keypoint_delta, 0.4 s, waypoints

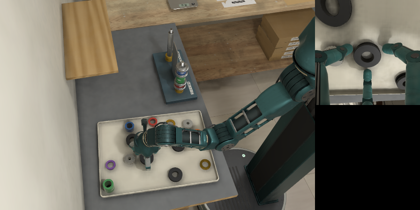R -25 1098 495, 0 100 0, 92 0 -40, 64, tips 0 -40 152, 35 20 153, -35 20 152. Base. Camera 1124, 1 83 56, 100 -2 0

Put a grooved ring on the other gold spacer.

R500506500506501497493501503t500506500i495497500m505497500 B500500500
